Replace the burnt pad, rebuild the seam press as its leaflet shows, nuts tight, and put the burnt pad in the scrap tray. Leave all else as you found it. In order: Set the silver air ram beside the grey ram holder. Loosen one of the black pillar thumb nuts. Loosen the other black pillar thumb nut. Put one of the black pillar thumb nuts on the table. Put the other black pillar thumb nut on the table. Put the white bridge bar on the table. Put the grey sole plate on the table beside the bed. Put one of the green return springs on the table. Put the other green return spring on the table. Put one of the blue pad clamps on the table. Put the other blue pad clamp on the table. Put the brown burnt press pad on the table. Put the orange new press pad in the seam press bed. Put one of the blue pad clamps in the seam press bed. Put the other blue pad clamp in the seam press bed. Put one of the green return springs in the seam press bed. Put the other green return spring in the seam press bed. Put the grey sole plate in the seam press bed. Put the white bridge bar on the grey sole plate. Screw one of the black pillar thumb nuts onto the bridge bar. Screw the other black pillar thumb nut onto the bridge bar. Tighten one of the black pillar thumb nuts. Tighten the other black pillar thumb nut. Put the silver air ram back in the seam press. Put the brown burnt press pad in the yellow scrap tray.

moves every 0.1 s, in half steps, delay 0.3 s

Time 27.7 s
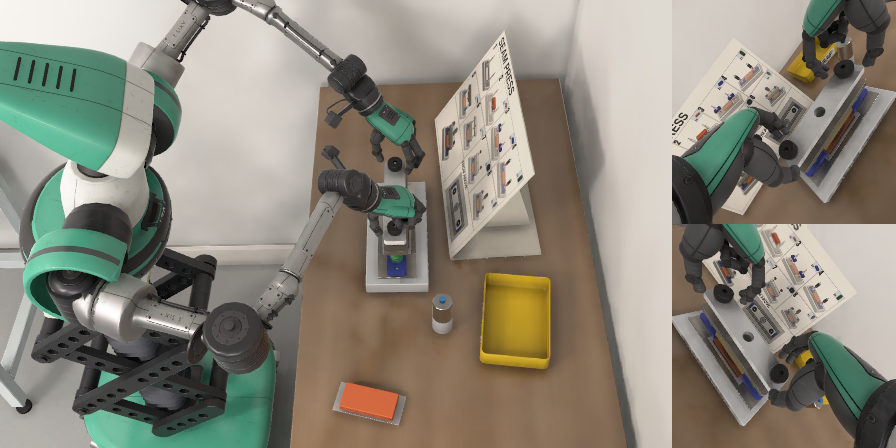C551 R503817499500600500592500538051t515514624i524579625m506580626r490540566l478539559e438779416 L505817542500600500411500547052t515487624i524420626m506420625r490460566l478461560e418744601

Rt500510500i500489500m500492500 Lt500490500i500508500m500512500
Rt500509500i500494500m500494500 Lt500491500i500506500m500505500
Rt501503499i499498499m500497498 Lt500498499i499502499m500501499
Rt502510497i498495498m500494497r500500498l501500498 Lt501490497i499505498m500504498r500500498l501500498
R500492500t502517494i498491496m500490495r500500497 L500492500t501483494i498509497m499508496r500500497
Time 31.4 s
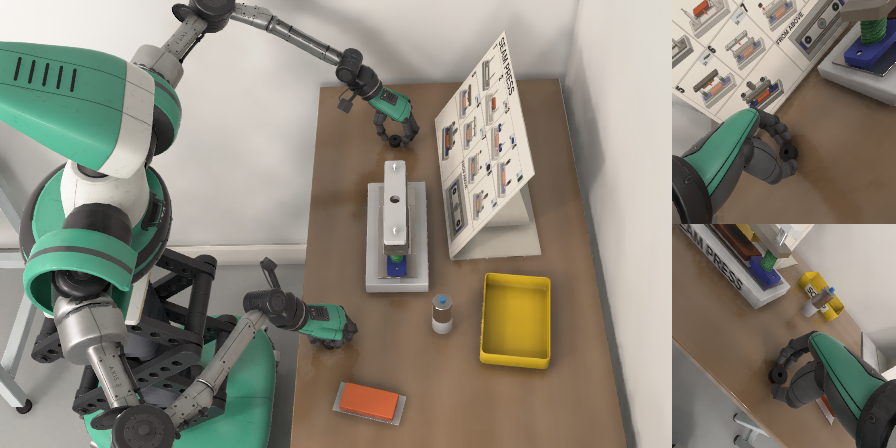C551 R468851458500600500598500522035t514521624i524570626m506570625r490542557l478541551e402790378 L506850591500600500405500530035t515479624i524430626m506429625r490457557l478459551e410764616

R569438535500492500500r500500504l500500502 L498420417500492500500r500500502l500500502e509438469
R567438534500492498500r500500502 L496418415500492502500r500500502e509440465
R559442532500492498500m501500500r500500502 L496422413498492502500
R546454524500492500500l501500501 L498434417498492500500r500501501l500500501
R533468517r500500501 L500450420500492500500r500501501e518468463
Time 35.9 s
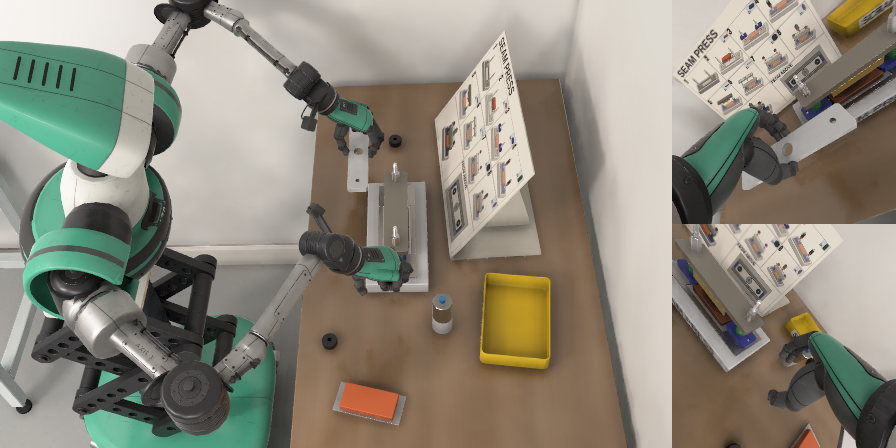C551 R495826471500600500594500533053t515512624i523581625m507581625r490540566l479539560e423783393 L484831564500600499400500505038t515480624i523427625m506427625r490457556l478459551e398765621

L470558557
L480550540
L490536521
L497520508
L500506500
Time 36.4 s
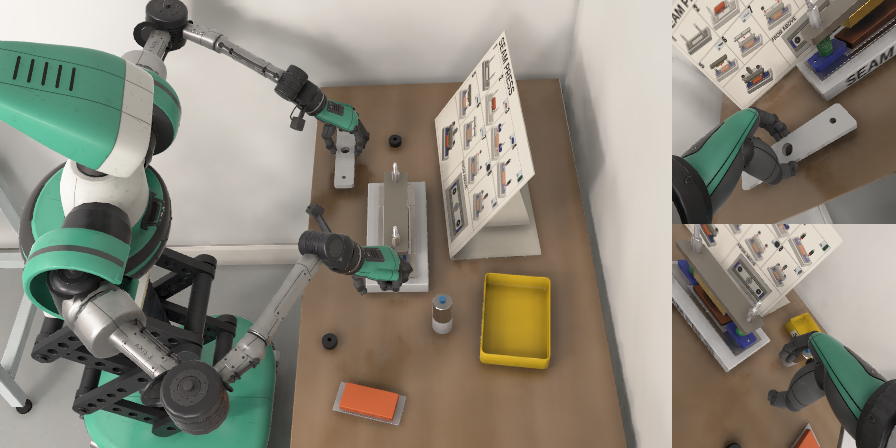C551 R494826471500600500594500533053t515512624i523581625m507581625r490540566l479539560e423783393 L476849582500600499400500505038t515480624i523427625m506427625r490457556l478459551e380783626

hold
hold
hold
R503490514500502500500t500498500i500503500m500503500 L500498500t501479495i499512498m500511497
R505480531500506500500t500492500i500508500m500509500 Lt500493499i500504499m500504499
R509470551500512500500t500492500i500508500 L502496500t500501500i500499500m500499500
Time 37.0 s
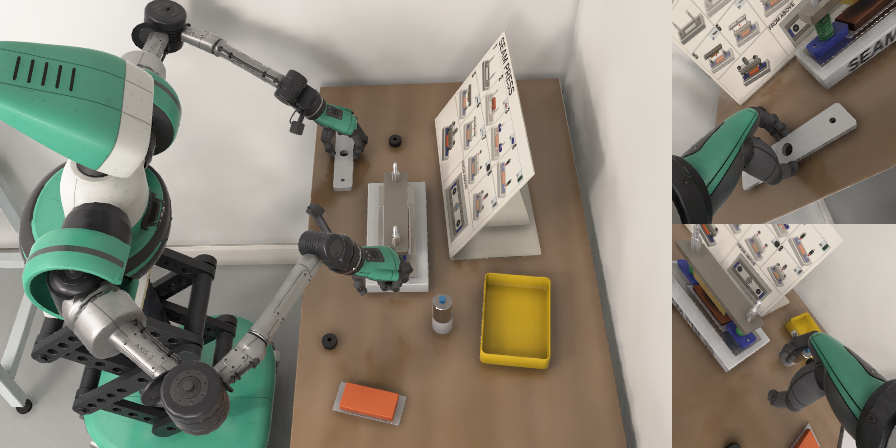C551 R494826471500600500594500533053t515512624i523581625m507581625r490540566l479539560e423783393 L475853584500600500400500505038t515480624i523427625m506427625r490457556l478459551e378784626

R512462565500516498500 Lt500501500
R515458578500516498500 L500494500t500501500i500498500m500498500
R516460582500518500500 L500492498t500501500i500497500m500498500
R514478584500518500500 L504482496500502500500t500505500i500494500m500495500r500501501l500501501
R512500584500518498500 L511470493500504500500t500510500i500491500m500491500r500501502l500501504
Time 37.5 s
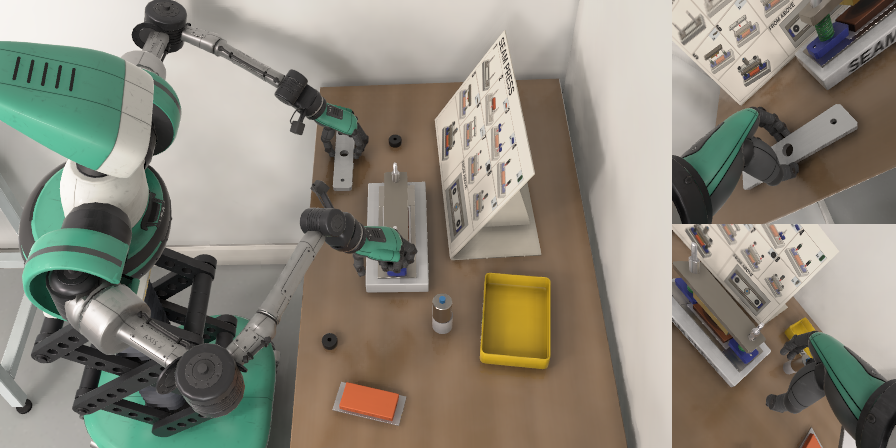C551 R496821481500600500597500526069t515505624i523589626m507589625r490540566l479539560e430781401 L476853584500600500400500505042t515483624i524426626m506426626r490457556l478459551e378784626

R512520586500518500500 L528456481500514500500t500507500i500493500r500502506l500501503
R512530586500518500500 L547446470500524500500r500501504l501501506
R512536584500518498500 L562436466500528500500r500503504e569436488
R513540576500518498500 L566434464500530500500t500499500r500502503l501501504e570436486
R509542555500514498500 L564434464500530500500r500501503l500500502e566446480
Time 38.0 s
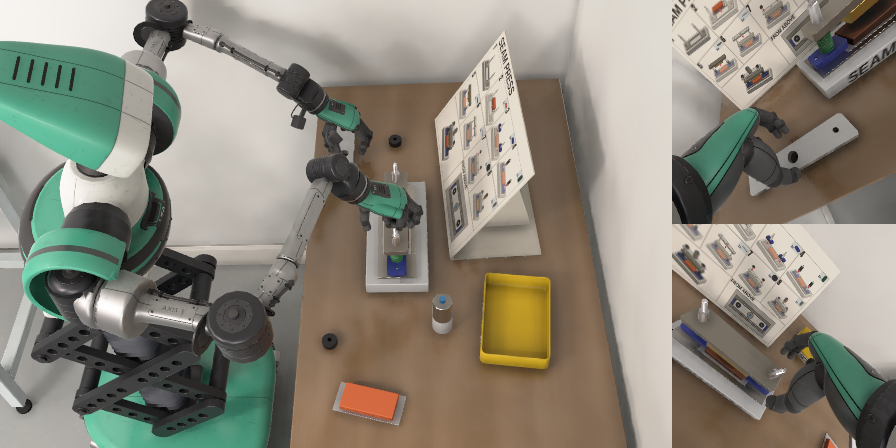C551 R500817503499600500600501509070t515504624i523589625m507589625r490540566l479539560e440778423 L478846582500600500400500510059t515491625i524417626m506417626r490459559l478460554e381782626

R505542535500508498500 L555440467500528500500l500500501e559450475
R504536516 L543454472500522498500
R502526504 L530468481500514498500r500499501
R500512498 L513484491r500499501
R500504500 L504494498498502500500r500499501
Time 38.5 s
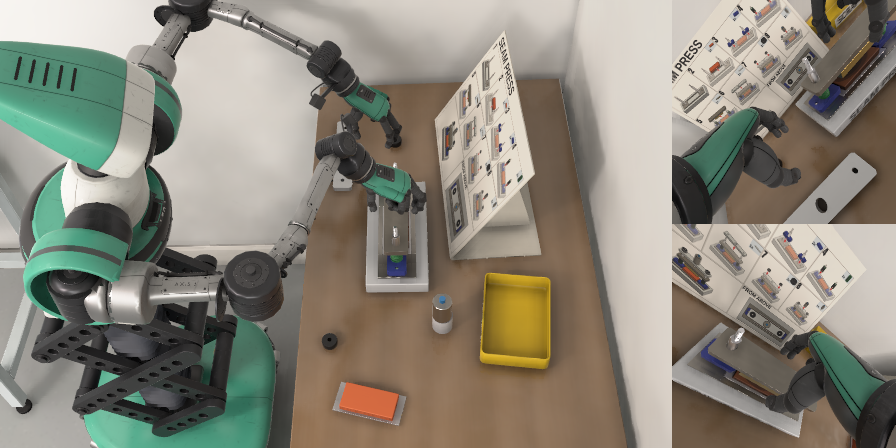C551 R503828520500600500600500496070t515504624i523589625m507589625r490540566l479539560e443782443 L494830573499600500407499536060t515491625i524416626m506416626r490461564l479461559e399766621

hold
Lr500500501
Rt500504500i500498500m500497500
R500500498t500510500i500492500m500492500
Rt500513500i500488500m500488500
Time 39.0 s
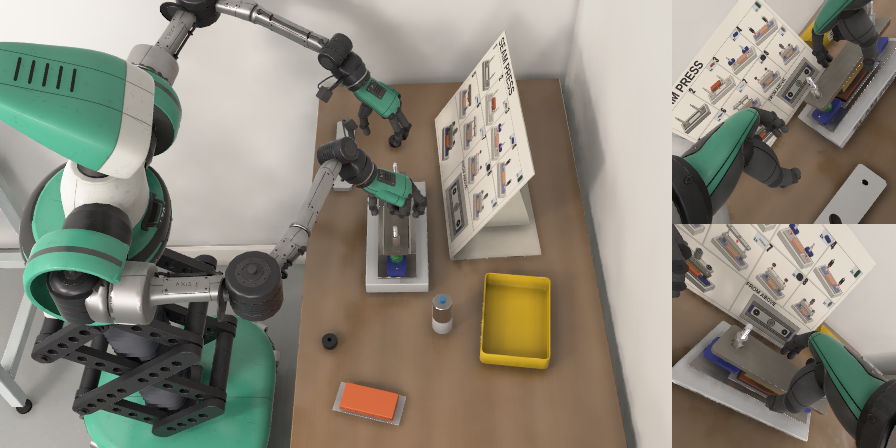C551 R504832521500600500600500496070t515504624i523589625m507589625r490540566l479539560e442783444 L499826571500600500409500542060t515490625i524416626m506416626r490460565l479461559e403763619

R500500498t500512500i500489500m500488500
Rt500510500i500488500m500488500
Rt500506499i500497499m499497499
R500500500t502526494i499488498m499489496r500500498l500501498
Rt504544484i498480495m499480493r500500497l501500497
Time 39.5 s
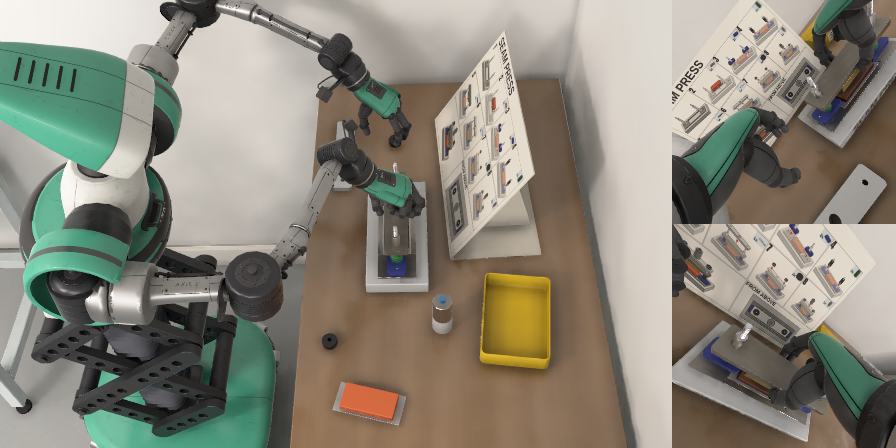C551 R504832521500600500600500496048t515516624i523579626m507579625r490540566l479539560e443783444 L499826571500600500409500542060t515490625i524416626m506416626r490460566l479461559e403763619

Rt505548481i498476494m499477492l501501497
Rt505549478i498472492m499474490r500500497l501501497
Rm499473490r500500497
R500492498i497472492l500500498
R500482498r500500497l500500498
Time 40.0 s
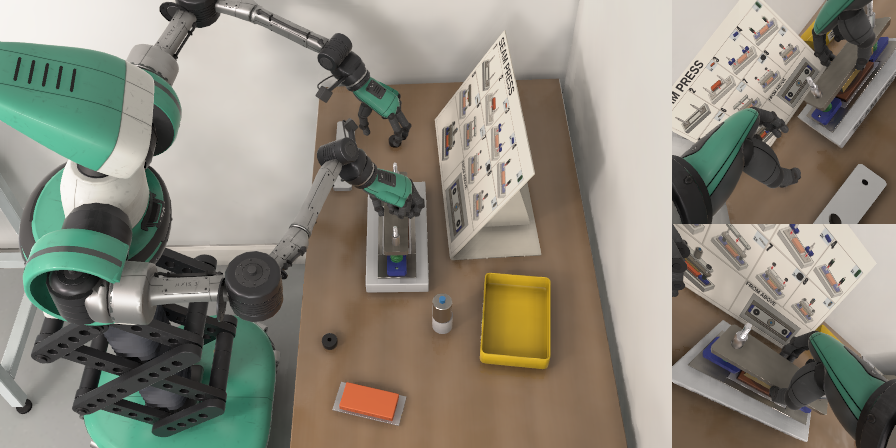C551 R504832521500600500600500496043t515519624i524577625m506577625r490540563l479540557e442784444 L499826571500600500409500542060t515490625i524416626m506416626r490460566l479461559e403763619

R502460498
R502432500t505547480i497474493m499475491r500501497l500501498
R502414500t505545482i498476494m499477492l500501498
R496412500t504542485i498478495m499479493
R478436500t504540486i498480495m499481493r500501498l500501499
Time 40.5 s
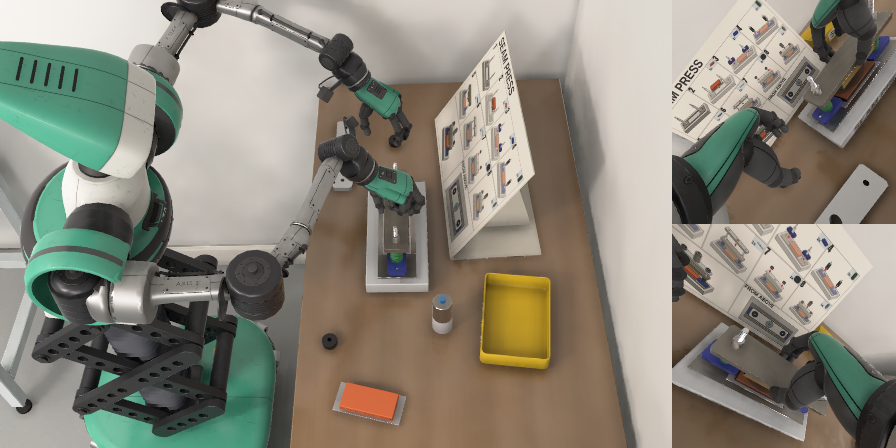C551 R504828521500600500600500496043t515518624i524576625m506576625r490540559l479540553e443782443 L499826571500600500409500542060t515490625i524416626m506416626r490460566l479461559e403763619

R454460500t503537488m499481494l500501499
R440484500t503536489i498481496m499482495r499501499
R436506502t503535489m500482494r499501499
R436542502t503537488
R440568502t503540486i499480495m500481493r500501500 L498498500
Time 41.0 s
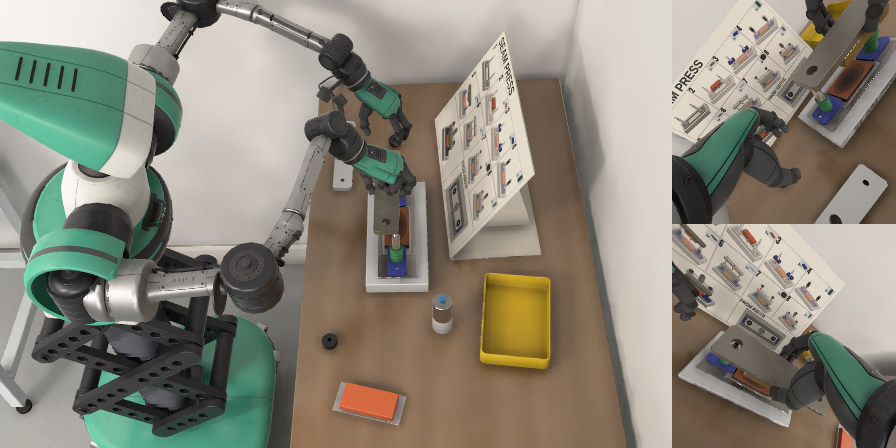C551 R498813521500600500600500496044t515518624i523576625m506576625r490542556l478542551e443775442 L499826571500600500409500542060t515490625i524416626m506416626r490460566l479461559e403763619

R440582502t504543484i498478494m499478492
R439582504t504544483i498477494e496548496
R439578504e496548500
R443574505e496540502
R456564502500500502500e496530504
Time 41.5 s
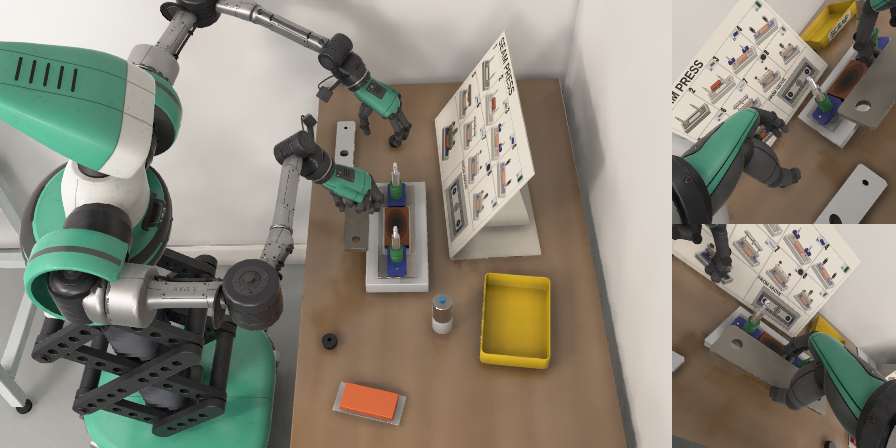C551 R482830522501600500600499496043t515518624i524576625m507576625r490543556l478542551e443781438 L499826571500600500409500542060t515490625i524416626m506416626r490460566l479461559e403763619

R472548501
R486530499
R494516497t505543484i498478494
hold
R500496500
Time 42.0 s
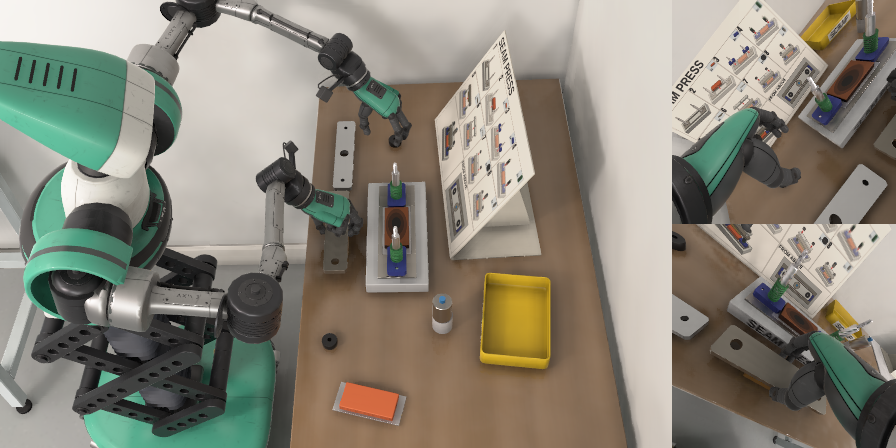C551 R471848522500600500600500496043t515518624i524576625m507576625r490543556l478542551e441791438 L499826571500600500409500542060t515490625i524416626m506416626r490460566l479461559e403763619

hold
Rt504542485i497479495m499479493
R498500500t503533491i498484497m499484495 L500498496t500498500i500502500m500503500
Rt501511498i500494499m500494498 L510496483t500496500i500504500m500505500
R498498498500500500500t500499500i501500500m500501500 L521494466500502500500t500495500i500504500m500505500
R498496500t500499500i500501500m500501500 L535494445500504500500t500496500i500505500m500504500
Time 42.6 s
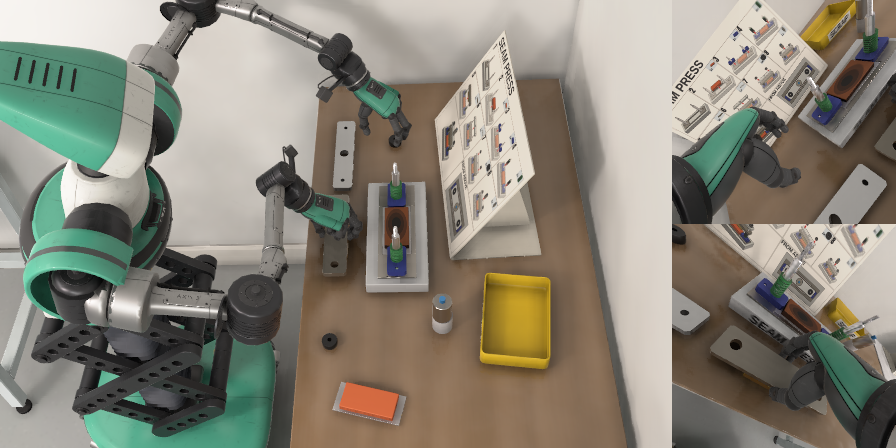C551 R471850522500600500600500496044t515517624i524576625m507576625r490543556l478542551e441792438 L499826571500600500409500542060t515490625i524416626m506416626r490460566l479461559e403763619

R498494500t500498500i500501500m500501500 L545498432500506500500t500497500i500502500
R498492498t500498500i500502500m500502500 L541504430500506498500t501488498i500506499m500507498r500499498l500500498
R502488496500498500500t500494500i500505500m500505500r500499501l500499501 L528514432500504498500t500498500i500502500m500502500r499500500l501500500
R513474491500494500500t500491500i500511500m500510500r500499502l500500503 L500514434t500502500i501500500m500499500l500500501
R526456482500490500500r500498506l500499504 L478514436i500498501r500500501
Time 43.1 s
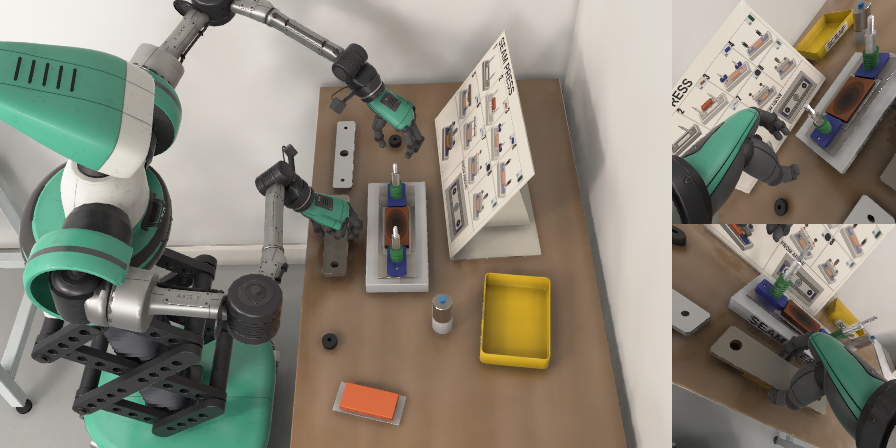C551 R471849522500600500600500496049t515515625i524579626m507579626r490543556l478542551e441792438 L507825558499600500411499545048t515485625i524421626m506422626r490460566l479461559e413757612

R541438472500486500500i499504500m499504500r500499504l501498506 L474522451i500499500
R552426463500480500500t500499500i499499500m499500500r500497504 L483534470500502500500e513506491
R560420457500476500500r500498503l500500502 L493536485e510514497
R562418458500476500500r500499503l500500502 L498528496
R562420456500476500500 L498514500
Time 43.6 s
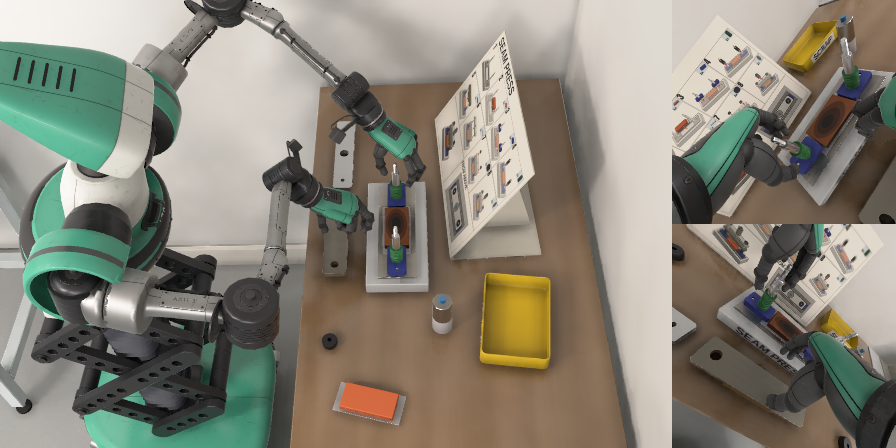C551 R477838518500600500600500504068t515506625i524589626m507588626r490541561l478540556e441787432 L505831543500600500411500546047t515484624i524423626m506422625r490460566l478461560e421753604

R560428455500478500500l501499502
R554456459500480500500r500501501
R545490466500482500500r500501501
R543530470502482500500r500501501
R541558472502484498500t500501500
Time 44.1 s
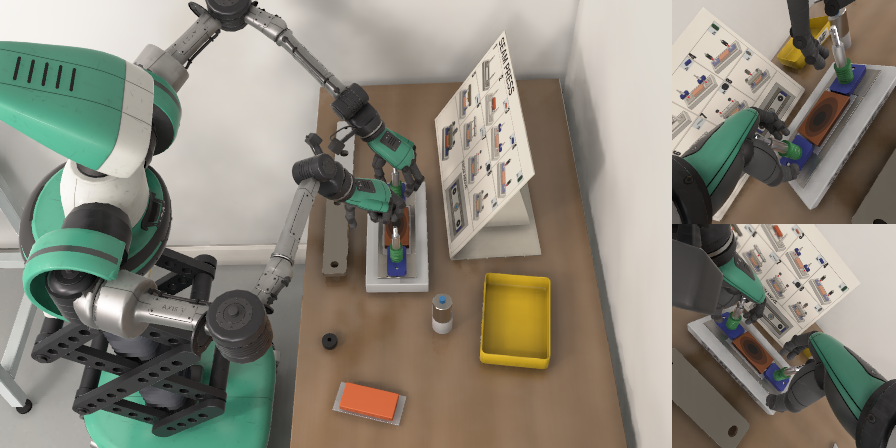C551 R494819506500600500597500526067t515506625i523587626m506588626r490539565l479539559e439777420 L505836542500600500412500547047t515484624i524423625m506422625r490460566l478461560e423755603

R526570482 L500500500
R511566495500498500500
R500550500
R498534500
R498518500
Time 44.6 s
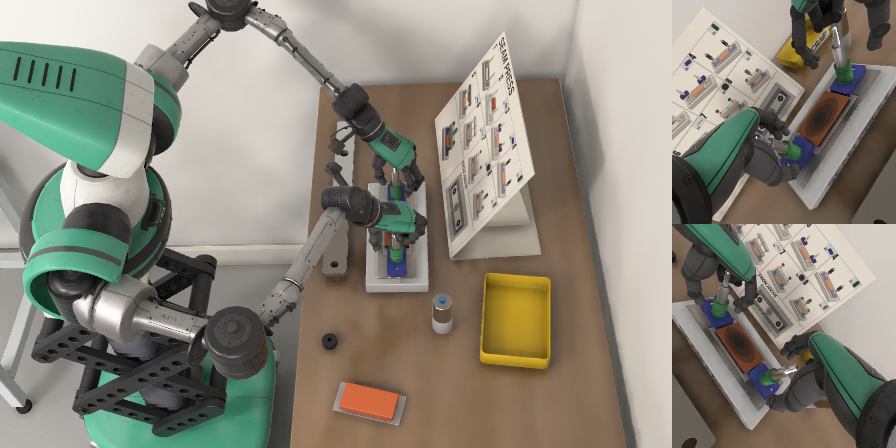C551 R503830499500600500593500538066t515506625i523587626m506588626r490540566l479539560e437782416 L505836542500600500412500547047t515484624i524423625m506422625r490460566l478461560e423756604

hold
hold
R500498500
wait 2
R500496500t500505500i500496500m500494500 L502500500t500494500i500506500m500505500
Rt500511500i500490500m500489500 Lt500488500i500511500m500511500
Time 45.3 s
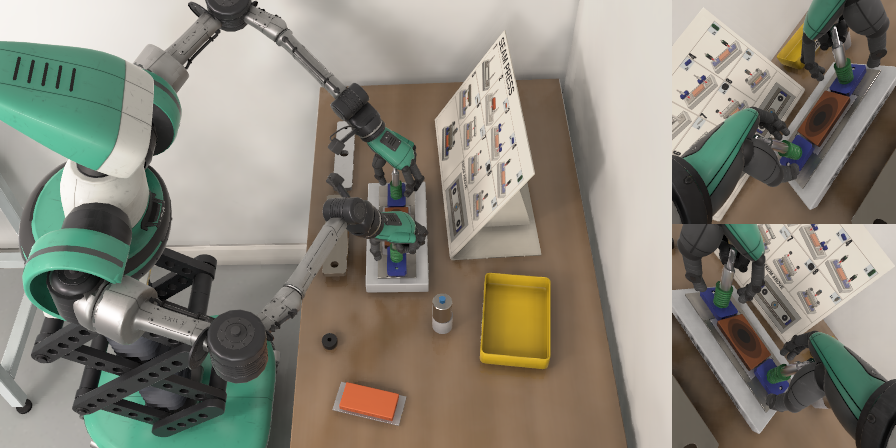C551 R503836500500600500593500538066t515507625i523587626m506588626r490540566l479539560e437785416 L505836542500600500412500547047t515484624i524423625m506422625r490460566l478461560e423756604

R500496500t500511500i500489500m500488500 Lt500488500i500512500m500512500
Rt500511500i500489500m500487500 Lt500489500i500513500m500512500
Rt500510500i500487500m500487500 Lt500490500i500506500
Rt500510500i500487500m500487500 Lt500501500i500501500m500505500
Rt500510500i500487500m500488500 Lt500497499i499504499m500502499
Rt500511500i500493500m500494500 Lt501489496i498508497m500505497r500500498l501500498
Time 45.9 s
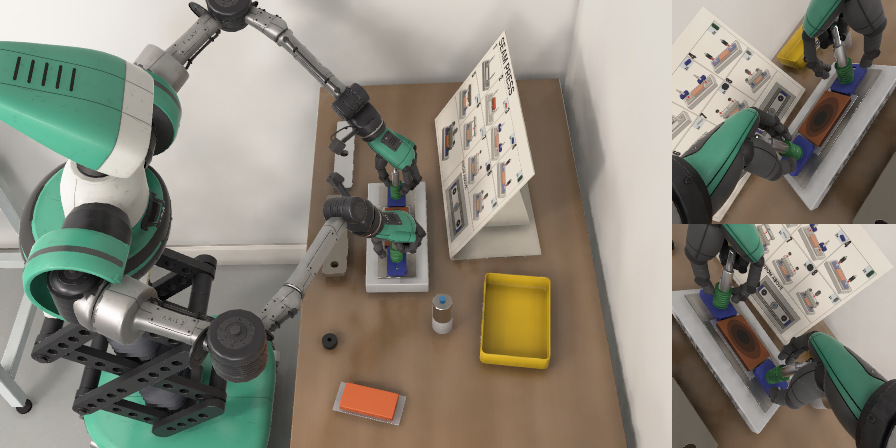C551 R503836500500600500593500538042t515518625i523576626m506574626r490540566l479539560e437785416 L505836542500600500412500547022t515472624i524436626m506435625r490460566l478461560e423756603

Rt500501499i500498499m500498498 Lt502485495i499508497m500505497r500500497
Rt500508497i499496498m500495497r500500499l500500499 Li499507498r500500497l501500497
Rt501515495i499492497m500491496r500500497l500500497 Lt501485496i499508498m500506498r500500497
Rt502519494i498490497m500490496l501500497 Li498509498r500500497l501500497
R498490502r500500497 L500492500r500500497
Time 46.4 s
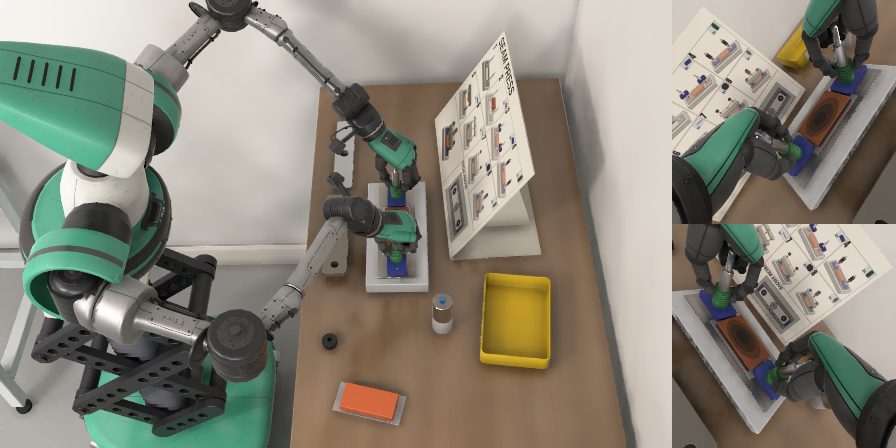C551 R503836500500600500593500538019t515528625i524562626m506562626r490540566l479539560e437785416 L505836542500600500412500547018t515471624i524438625m506438625r490460564l479461558e423756603

R498480502t502520494i498489497m499489496r500500497l501501497 L500482500t502485496m499507497r500500497l500500498
R498458502t502519494 L500462500i498509497r500500497l500500498
R498438500r500500497l500500498 L500442500t502483495l500500498
R498420500r500501497l500500498 L500426500t502482495i498510497r500499498l500499498
R500414500 L500418500t502480493i498511496m500508497
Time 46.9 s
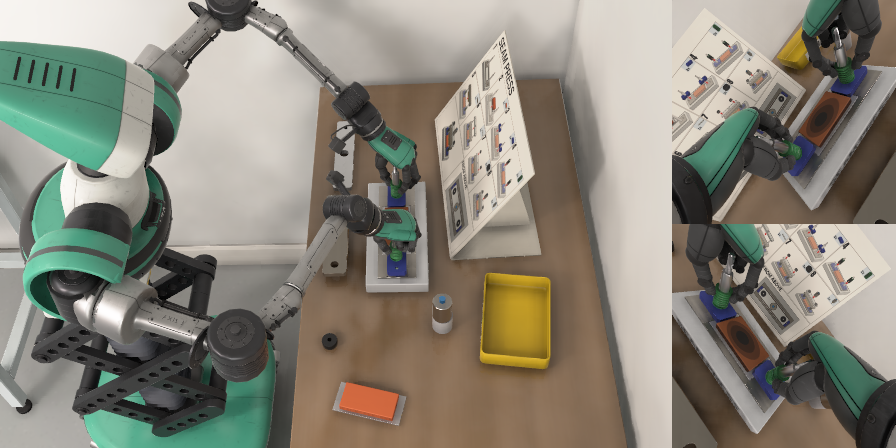C551 R503834500500600500593500538017t515529624i524561626m506561625r490540562l479539556e437784416 L505835542500600500412500547017t515471624i524438626m506438625r490460560l479461555e423755604

R500414500r500501498l500501498 L502414500l500499499
R502422496 L500418502t502480494r499499499l500499499
R513448489500502500500 L493440509500498500500t502481494
R526480482500504500500r499501499l500501499 L486468523500494500500
R540514476500508500500t501513496i498492497m500493497 L478506542500490500500r500499499l500499499
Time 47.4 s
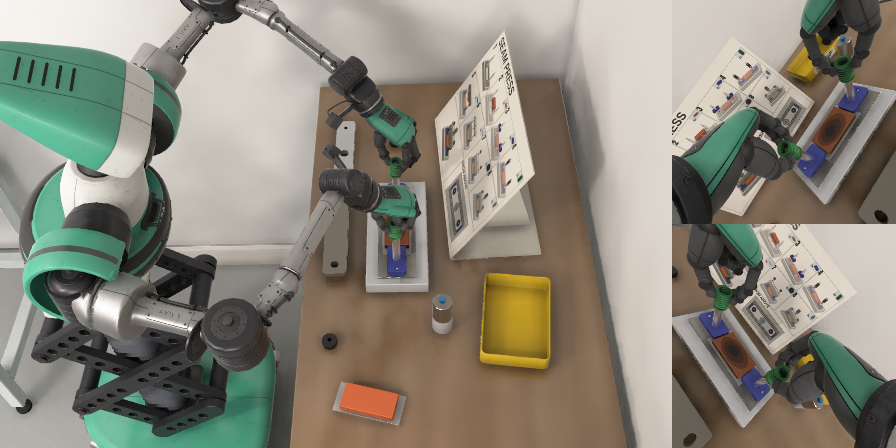C551 R503814500500600500593500538016t515529624i524561626m506560626r490541558l479540553e438776416 L505816542500600500412500547016t515470624i524438626m506439625r491459557l479460552e419750605

R551542473500508500500l500501499 L472538558500488502500
R553566469500508500500r500501499 L470564557500490502500
R553580467500510500500t501515496 L475580548500490500500
R552586465500510498500t501518495m500492496r500501499 L478592542500492500500
R552588465500510498500t502519494i499491497m500491496 L478596540502492500500e484544523
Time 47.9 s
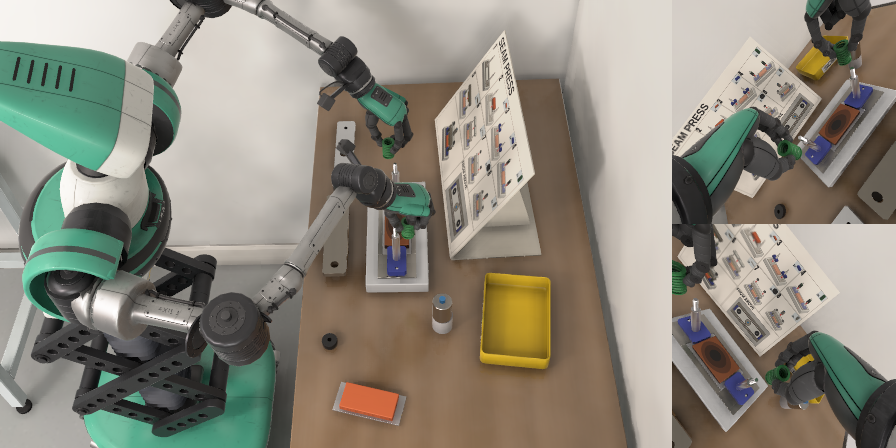C551 R511812495499600500594500533017t515528624i524561626m506560626r490542557l478542551e438775418 L501812550500600500409500541016t515470624i524438626m506439625r490458556l478458551e412751611

R551588469500510498500t502520494i498490497 L478594540502492500500e484542521
R549584474500510498500 L478588538500492500500e487532515
R538570479 L483570529500494500500
R524556484498504498500 L489552515500496500500
R511536491 L493532505
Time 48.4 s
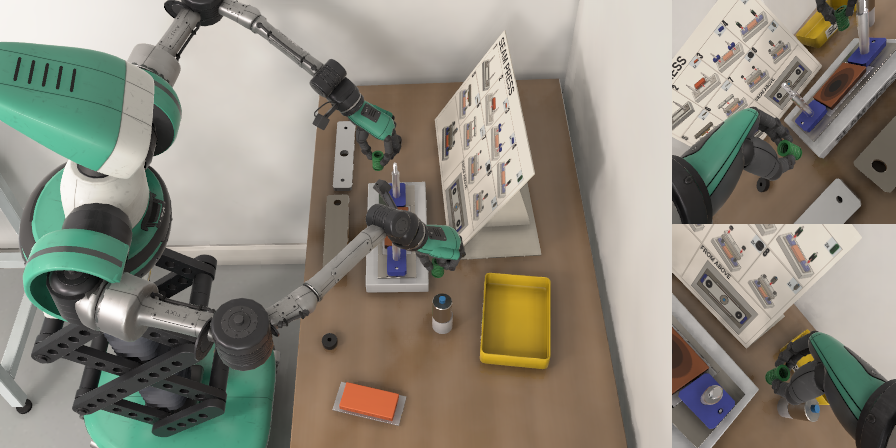C551 R525835486499600500597501525017t515529624i524561625m506560626r490543556l478542551e439784421 L495835562500600500406500533016t515470624i524438626m506439625r490458556l478458551e406761617

R504522496500502500500 L498518502
R500510500 L500508500
hold
hold
hold
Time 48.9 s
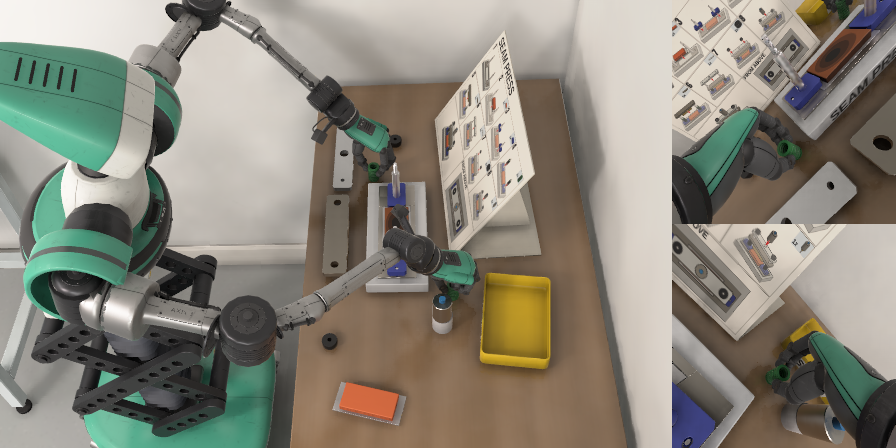C551 R531848482500600500598501522017t515529624i524561626m506560626r490543556l478542551e440790426 L493848566500600500405500530016t515470624i524438625m506439625r490458556l478458551e406764618

Rt501510497i499495498m500495498 L498502500t501490497i499506498m500504498
R500498500t500501500i500500501m500499500 L498500500t500499500i500500501m500500501
Rt500499500i500501500m500501500 Lt500501500i500499500m500499500
R500496500t500499500i500502500m500502500 L500498500t500501500i500499500m500498500
R500494500t500498499i500502499m500502499 L500496500t500502499i500498499m500498499
R496488502t500498500i500503500m500503500 L500492498t500502500i500497500m500497500
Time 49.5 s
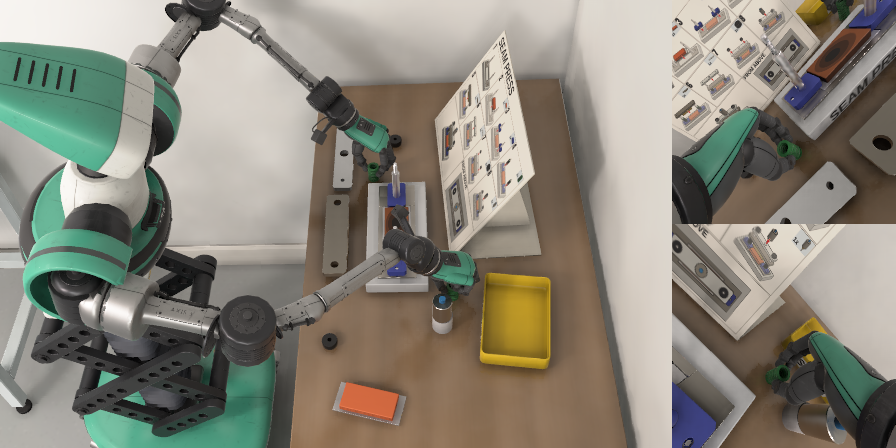C551 R531848482500600500598500521018t515528624i524562626m506561626r490543556l478542551e440790426 L492848566500600500405500530018t515471624i524438626m505438625r490458556l478458551e406764618

R487472505502504498500t500492500i500509500m500510500r500499504l501498502 L505484492498496500500t500508500i499490499m500490500r500500503l500502503
R473458510504508500500t500488501i500514500m500515500r500499503l500499503 L510472483496492500500t500513501i500486500m500486501r500501503
R450458517506512501500t500484500i500517499m500518499r500498507l501498506 L519458470494488501500t501516500i500483500m501483500r500502507l501502506
R427466527508518501500i500513500m500513500r500499504l500500504 L530452457494484501500i500488500m501488500l501500504
R410478534510524501500t500494500i500507500l500499502 L541464444490478501500r500500504l501500502
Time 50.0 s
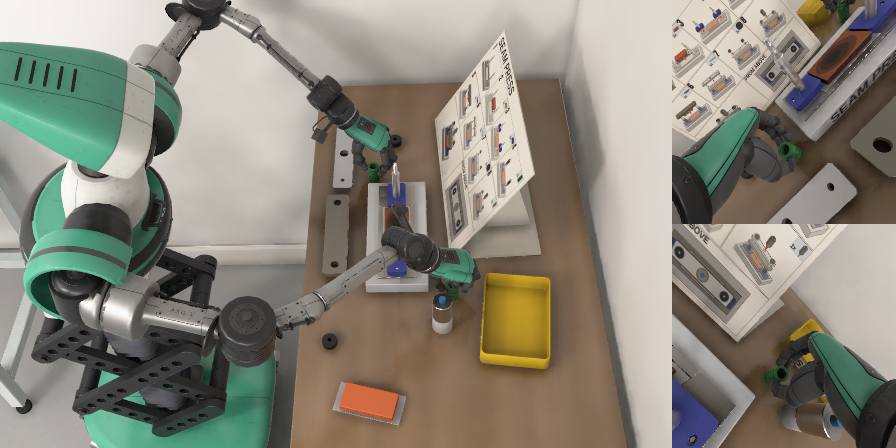C551 R530845483500600501598500520028t515524624i524567626m506566626r490542556l478541551e440789424 L493847565500600499404500529027t514475624i524433626m505433625r490458556l478458551e406764618

R404490535512526503500r500500502l500500502 L544486436488474503500t500502500r500500502l500500502
R417508530510520503500r500499503e490518481 L538508443490476503500r500500502
R439524524508514503500r500500502e493524493 L528520458492484501500r500500502
R466532515504510502500r500500502l500500501 L514526477496492500500l500500501
R487530507 L505524492r500500501
